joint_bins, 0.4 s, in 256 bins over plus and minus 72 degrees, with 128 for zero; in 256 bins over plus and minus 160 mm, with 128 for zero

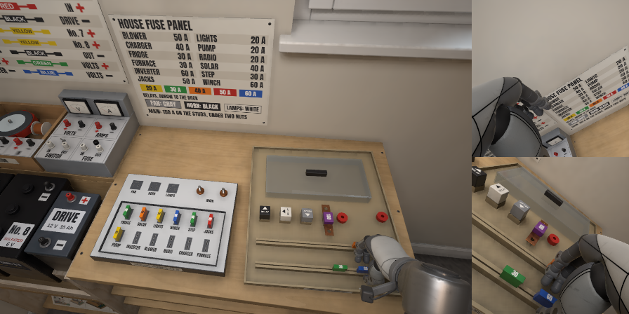R joints 7 80 -52 115 11 -37 79, 489 -460 42, 0 0 -100, 100 -6 0, 27, tips 15 29 134, 26 73 135, 7 72 136, -11 44 71. L joints 98 41 -48 93 69 -105 65, 688 69 619, 0 0 -100, -100 0 0, 104, tips 9 10 133, 25 -112 135, 7 -113 135, -11 -113 131. Torso joints 832. Base. Camera 257 -187 711, 65 4 -76, 2 -100 -3

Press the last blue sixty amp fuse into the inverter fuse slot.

127 127 129 127 126 128 129 53 129 130 128 128 127 128 128 126 128 128 128 128 128 128 128 128 128 128 128 255 128 128 128 128 128 128 128 128 128 128 128 128 128 128 128 128
